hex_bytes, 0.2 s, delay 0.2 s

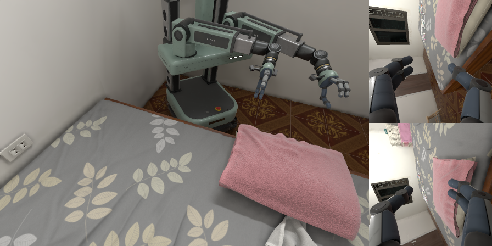R 356 507 687, -38 37 -85, 15 93 34, 69, tips 0 -44 146, 12 42 147, -12 42 147. L 667 507 626, -2 30 -95, 0 95 30, 69, tips 0 43 145, 12 -42 146, -12 -43 146. Camera 775, 1 73 69, 100 -1 0

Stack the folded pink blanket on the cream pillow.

done
